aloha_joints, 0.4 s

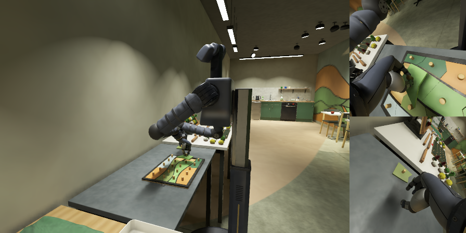R joints -2 18 -2 107 -19 -102 85, 405 -396 875, 1 0 -100, 6 -100 0, 18, tips 15 24 124, 15 70 125, 6 43 74, -10 40 66, -22 39 59. L joints 52 7 -96 92 77 -56 -48, 275 -135 882, 3 1 -100, 62 78 2, 2, tips 15 -35 124, 16 -59 126, 6 -45 65, -10 -42 58, -22 -41 53. Torso joints 833. Base. Camera -122 1165 1354, 35 -93 -14, -94 -35 0
[0.912, 0.114, -1.668, 1.608, 1.345, -0.971, -0.838, 0.02, 0.015, -0.035, 0.124, 0.016, -0.059, 0.126, 0.006, -0.045, 0.065, -0.010, -0.042, 0.058, -0.022, -0.041, 0.053, -0.038, 0.315, -0.039, 1.864, -0.339, -1.787, 1.489, 0.18, 0.015, 0.024, 0.124, 0.015, 0.070, 0.125, 0.006, 0.043, 0.074, -0.010, 0.040, 0.066, -0.022, 0.039, 0.059, 0.833, 0.000, 0.000, 0.000]

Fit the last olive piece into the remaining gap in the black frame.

[0.811, -0.039, -1.637, 1.493, 1.088, -0.929, -0.603, 0.00, 0.016, -0.043, 0.122, 0.017, -0.051, 0.123, 0.006, -0.044, 0.064, -0.010, -0.042, 0.057, -0.021, -0.041, 0.052, 0.284, 0.300, 0.182, 1.394, -0.409, -1.906, 1.754, 0.18, 0.015, 0.023, 0.124, 0.015, 0.070, 0.125, 0.006, 0.044, 0.074, -0.010, 0.041, 0.066, -0.021, 0.039, 0.058, 0.832, 0.000, 0.000, 0.000]
